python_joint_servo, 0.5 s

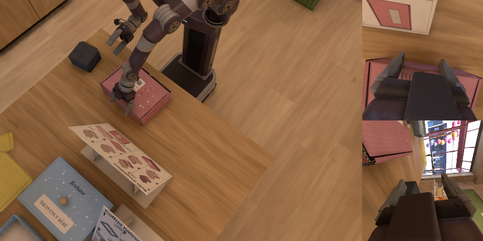R joints -10 29 84 85 7 -98 -88, 438 -151 148, 98 5 -17, 17 1 98, 94. L joints -14 52 39 50 -22 14 31, 632 70 84, 46 -2 -89, -6 -100 -1, 92. Torso joints 807. Base. Camera 923 621 1355, -31 -20 -93, -63 78 4
right.servo_j([-0.168, 0.500, 1.470, 1.484, 0.116, -1.708, -1.535])
right.gripper.move(0.094)
left.servo_j([-0.238, 0.900, 0.688, 0.865, -0.385, 0.236, 0.533])
left.gripper.move(0.092)
torso.move(0.807)
base.move(0.000, 0.000, 0.000)

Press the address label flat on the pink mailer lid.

right.servo_j([-0.168, 0.500, 1.469, 1.484, 0.116, -1.707, -1.535])
left.servo_j([-0.244, 0.789, 0.827, 0.876, -0.498, 0.226, 0.705])
